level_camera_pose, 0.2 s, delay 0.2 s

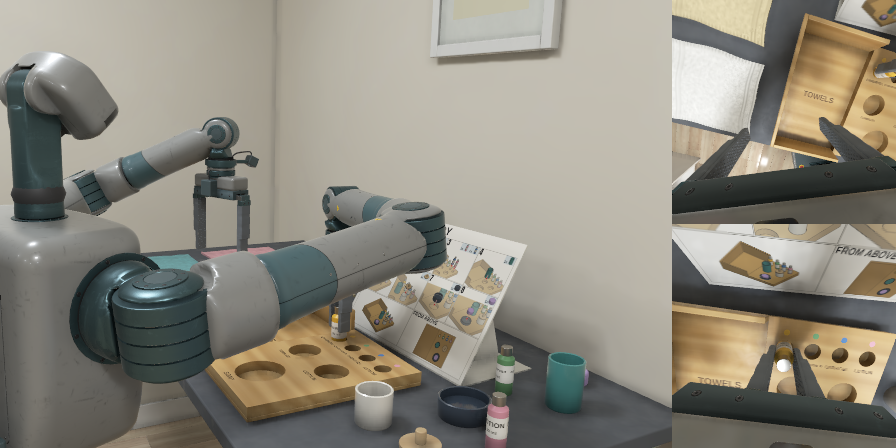R 21 460 1322, 0 100 0, 47 0 -88, 31. L -252 331 1445, 0 100 0, 78 0 -62, 128. Base. Camera 1324, 1 18 98, 100 -3 0
R505615581500600500547500412031 L437583611500600500578500438128 B500500500

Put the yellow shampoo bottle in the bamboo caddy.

R505615581500600500547500412025
